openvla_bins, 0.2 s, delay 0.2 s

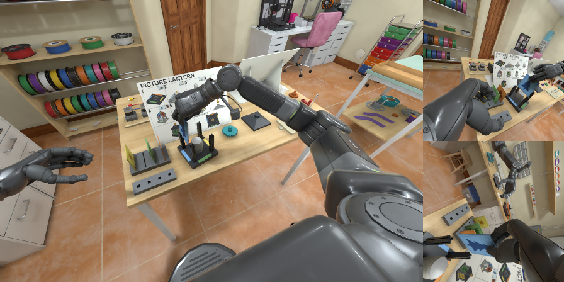R -102 -79 566, -39 28 88, -82 33 -47, 0, tips 18 42 124, 27 54 125, 6 53 124, -10 43 56, -22 42 51. L -338 68 415, 78 20 59, 30 71 -64, 50, tips 15 -14 124, 21 -79 126, 4 -79 125, -12 -80 122, -28 -82 109. Base. Head -23 48. Camera 1466, 0 -67 -75

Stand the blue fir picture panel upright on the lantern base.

128 127 128 134 125 113 0 127 128 128 128 129 129 128 129 129 128 128 128 128 128 128 128 128 128 128 128 128 132 128 128 128 128 128 128 128 128 128 128 128 128 128 128 128 128 128 128 128 128
